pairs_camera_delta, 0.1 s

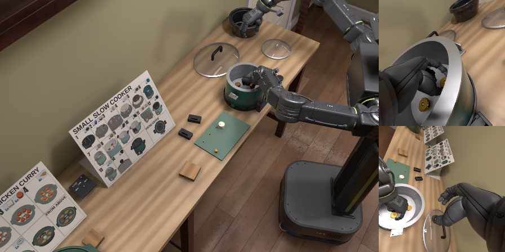R 264 -404 1655, 1 61 80, -95 26 -19, 35, tips 13 15 104, 20 63 105, 5 63 105, -8 34 55, -18 33 50. L 300 -197 1814, 16 51 85, 62 62 -49, 7, tips -3 -26 104, 28 -53 104, 5 -37 58, -8 -34 53, -18 -34 47. Base. Camera 1399, 0 -60 -80

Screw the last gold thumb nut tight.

R: position x=+0 y=+0 z=+0 rotation rx=+0.0 ry=+0.1 rz=+0.0 grip=+1 thumb thumb_x=+0 thumb_y=+0 thumb_z=+0 middle middle_x=+0 middle_y=+0 middle_z=+0 ring ring_x=+0 ring_y=+0 ring_z=+0 little little_x=+0 little_y=+0 little_z=+0 | L: position x=+0 y=+0 z=+0 grip=+11 thumb thumb_x=+14 thumb_y=+8 thumb_z=+0 index index_x=-13 index_y=-7 index_z=+0 middle middle_x=+0 middle_y=+0 middle_z=+1 ring ring_x=+0 ring_y=+0 ring_z=+0 little little_x=+0 little_y=+0 little_z=-1 | base forward=+0 left=+0 turn_left=+0.0
